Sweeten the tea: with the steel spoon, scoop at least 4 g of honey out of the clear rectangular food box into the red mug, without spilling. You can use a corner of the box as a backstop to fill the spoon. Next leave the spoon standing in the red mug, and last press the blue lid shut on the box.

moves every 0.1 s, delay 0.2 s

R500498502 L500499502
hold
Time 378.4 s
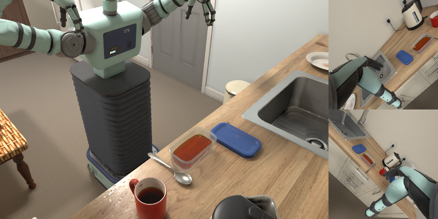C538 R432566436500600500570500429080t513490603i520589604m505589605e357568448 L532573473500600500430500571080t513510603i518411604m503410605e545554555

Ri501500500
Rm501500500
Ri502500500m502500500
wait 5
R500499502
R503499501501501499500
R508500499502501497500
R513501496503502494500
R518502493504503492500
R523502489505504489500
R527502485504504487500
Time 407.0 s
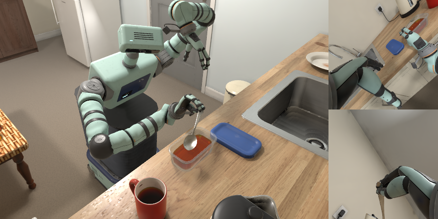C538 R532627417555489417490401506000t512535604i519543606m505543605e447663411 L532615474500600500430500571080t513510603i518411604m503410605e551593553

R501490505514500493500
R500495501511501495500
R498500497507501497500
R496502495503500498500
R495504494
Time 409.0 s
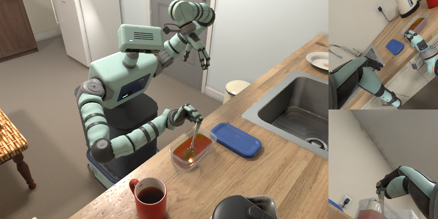C538 R530638413554491416486401501000t512535604i519543606m505543605e444670411 L532615474500600500430500571080t513510603i518411604m503410605e551593553

hold
hold
hold
hold
hold
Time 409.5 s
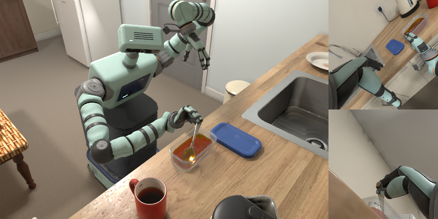C538 R530639413554489417488401505000t512535604i519543606m505543605e444670411 L532615474500600500430500571080t513510603i518411604m503410605e551593553

hold
hold
hold
hold
R499499501497500500500
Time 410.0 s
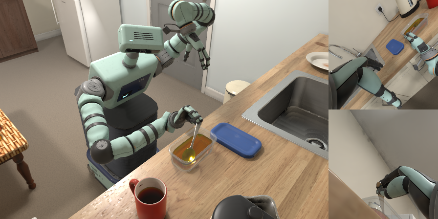C538 R530639413554489417488401505000t512535604i519543606m505543605e444670411 L532615474500600500430500571080t513510603i518411604m503410605e551593553

R499499501495500501500
R499499501495500502500
R499499502496500502500
R500500502496500501500
R500500501495500501500
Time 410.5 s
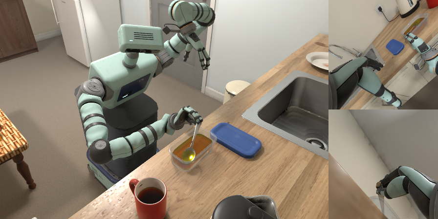C538 R530639414555485418490401512000t512535604i519543606m505543605e442670410 L532615474500600500430500571080t513510603i518411604m503410605e551593553

R499500501495500502500
R499499501495500502500
R500499501495500501500
R500499501495500501500
R499499501495500502500e498495498
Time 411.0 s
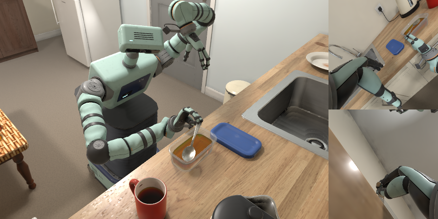C538 R530640414555479419493402520000t512535604i519543606m505543605e441669410 L532615474500600500430500571080t513510603i518411604m503410605e551593553

R499499501495500502500
R499499501494500502500
R499498500494500503500
R499496500494500502500
R499493501495500501500
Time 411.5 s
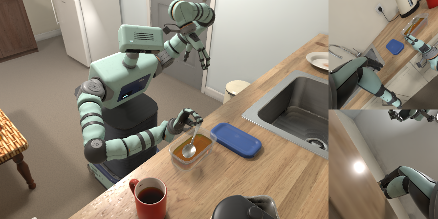C538 R530640414556473422497405530000t512535604i519543606m505543605e438667408 L532615474500600500430500571080t513510603i518411604m503410605e551593553

R499489502497500501500
R499485502
R499485501
R499488501
R499493501
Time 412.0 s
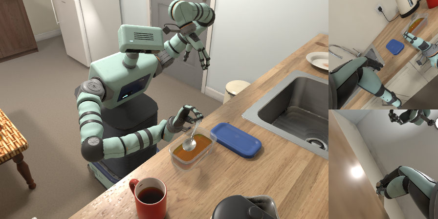C538 R530634414556470423498406535000t512535604i519543606m505543605e437663408 L532615474500600500430500571080t513510603i518411604m503410605e551593553

R500496501
hold
hold
hold
hold
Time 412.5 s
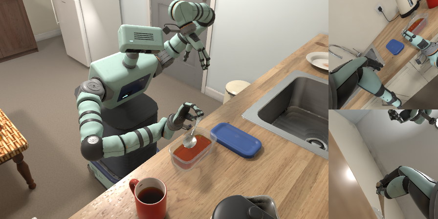C538 R530633414556470423498406535000t512535604i519543606m505543605e437662407 L532615474500600500430500571080t513510603i518411604m503410605e551593553

R493495497500498500500e493492498
R487492493500495500500
R480488488500493500500
R474486483500491499500
R468486478500488499500
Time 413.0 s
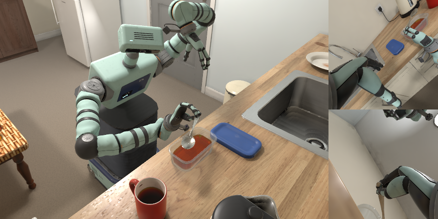C538 R524630410563471428495406534000t512535604i519543606m505543605e429657406 L532615474500600500430500571080t513510603i518411604m503410605e551593553

R463488475500486499500
R460491471500485500500e448477506
R460495469500484500500e452479510
R459497470500484500500
R458499471500484500500
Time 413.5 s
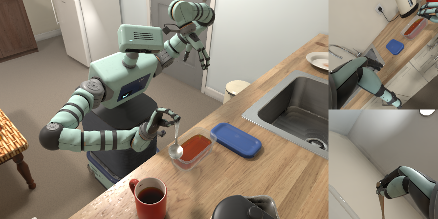C538 R503626395581470449486406531000t512535604i519543606m505543605e401645408 L532615474500600500430500571080t513510603i518411604m503410605e551593553

R459500471500484499500
R460499470500484499500
R463498472500484500500
R468496475502486500500
R477489481507489502500
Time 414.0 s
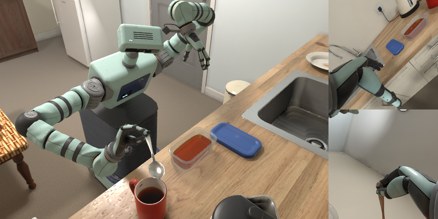C538 R480626380592471475478406525000t512535604i519543606m505543605e384639416 L532615473500600500430500571080t513510603i518411604m503410605e551593553

R485482486511491504500
R490479491513492505500
R493479493514493507500
R495479493514493507500
R495479494514494507500
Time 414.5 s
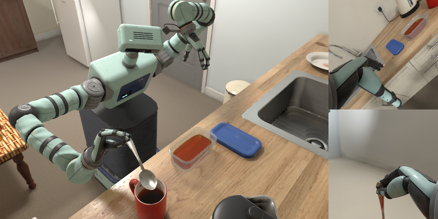C538 R474619373597484485484401502000t512535604i519543606m505543605e379635420 L532615474500600500430500571080t513510603i518411604m503410605e551593553

R498480493514495508500
R500481492514495509500
R502483490514495509500
R505483488514496509500
R505484488514497510500
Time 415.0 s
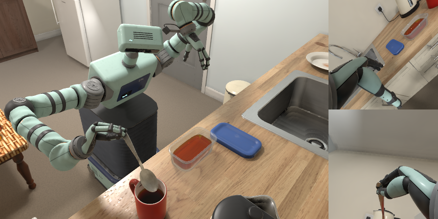C538 R473610368600502494500403474000t511534604i519543605m505543605e376632423 L532615474500600500430500571080t513510603i518411604m503410605e551593553

R504485488513497510500
R505485488513496510500
R506484487513496510500
R506484487513497510500
R506485488513497509500
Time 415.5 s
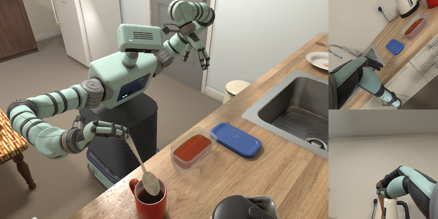C538 R476602359597522506522417448000t511534604i519542605m505543605e381632420 L532615473500600500430500571080t513510603i518411604m503410605e551593553

R505489492510498507500
R504492495507499506500
R502494498
R501497501501500501500
Rt505527487
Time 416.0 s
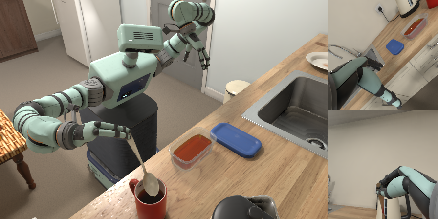C538 R478598355594531513532428438000t511534604i519542605m505543605e388631416 L532615473500600500430500571080t513510603i518411604m503410605e551593553

hold
hold
hold
R500497503
hold
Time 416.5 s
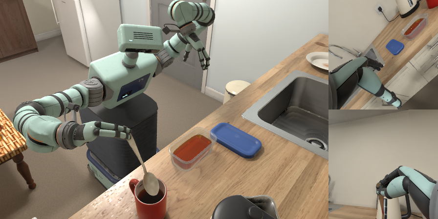C538 R478598355594531513532429438000t511534604i519542605m505543605e388631416 L532615473500600500430500571080t513510603i518411604m503410605e551593553

R500498503
hold
hold
hold
hold
